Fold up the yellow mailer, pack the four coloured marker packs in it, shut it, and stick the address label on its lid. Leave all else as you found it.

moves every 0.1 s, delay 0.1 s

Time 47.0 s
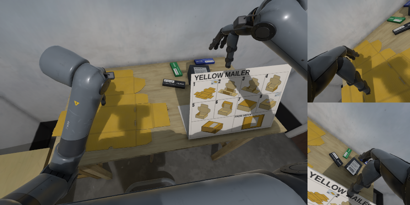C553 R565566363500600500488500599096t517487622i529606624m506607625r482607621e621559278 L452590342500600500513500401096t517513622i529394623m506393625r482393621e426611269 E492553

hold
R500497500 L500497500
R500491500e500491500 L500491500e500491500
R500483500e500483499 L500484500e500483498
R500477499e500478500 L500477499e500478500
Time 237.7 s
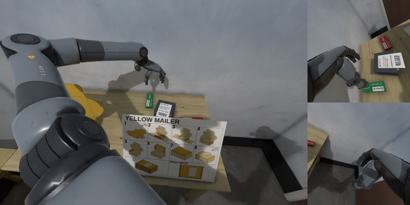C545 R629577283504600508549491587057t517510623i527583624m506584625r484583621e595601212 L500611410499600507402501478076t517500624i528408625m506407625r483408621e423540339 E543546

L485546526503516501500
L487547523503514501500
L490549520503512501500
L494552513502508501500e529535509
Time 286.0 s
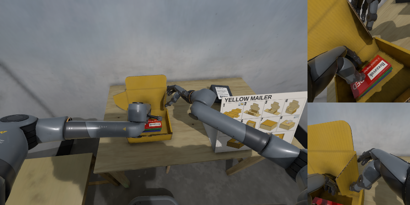C548 R516624378426566508503491600075t516500623i528591624m506592625r483591621e604592277 L491643357500600500490500400032t517477624i526429625m506428625r485429621e406576300 E498549

R480502521501502509500
R483504525501502505500t503502500
R489506526t503503501
R502502503500501499500t502505501e501497503 Lt500503501m500501500
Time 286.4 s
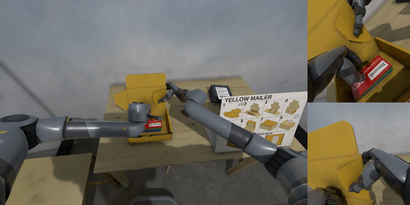C548 R510626387420559510505490599078t517497623i528591624m506592625r483591621e596595283 L491644357500600500490500400034t517478623i526429625m506427625r485429621e406576300 E498549

R516496475500500496500t501507501e522495480 Lm500502500
R526495468500499491500t500507501e529489476
R529496478499498486500t500505500e527479487 Lt499502501
R527498489499497483500t499503500 Lm500501500
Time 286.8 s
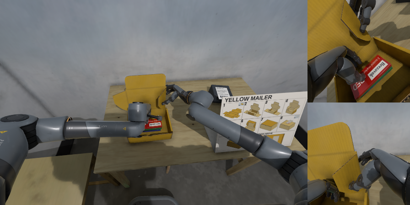C548 R519624377428569509503490599071t518503624i528591624m506592625r483591621e606590277 L491643357500600500490500400032t517478624i526429625m506429625r485429621e406576300 E498549

R524499495499497481500t499499500
R520498499499498481500 Lt500502500
R517495503499498481500t499498500
R514494506499499481500
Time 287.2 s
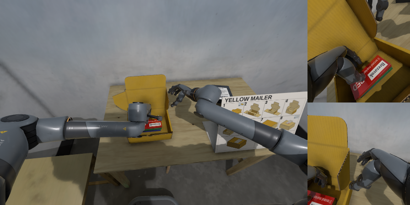C548 R529624376449586506497492600072t517502624i528591624m506592625r483591621e611580279 L492644357500600500490500400033t517478624i526429625m506429625r485429621e406576300 E498549

R511493508500499482500
R507496506500499488500 Lt500501500
R503498504500500495500
hold
